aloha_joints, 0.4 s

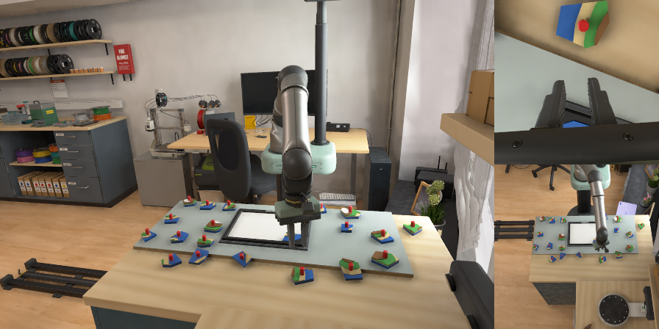R joints -12 59 -5 67 5 55 -19, 689 104 68, -1 0 -100, 44 -90 0, 23. Torso joints 593. Base. Camera 1441 170 544, -92 -24 -31, -23 97 -6
[-0.203, 1.024, -0.081, 1.169, 0.084, 0.958, -0.338, 0.21, 0.593, 0.000, 0.000, 0.000]

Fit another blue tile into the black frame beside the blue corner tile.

[-0.173, 1.222, -0.013, 0.761, 0.015, 1.156, -0.598, 0.22, 0.593, 0.000, 0.000, 0.000]
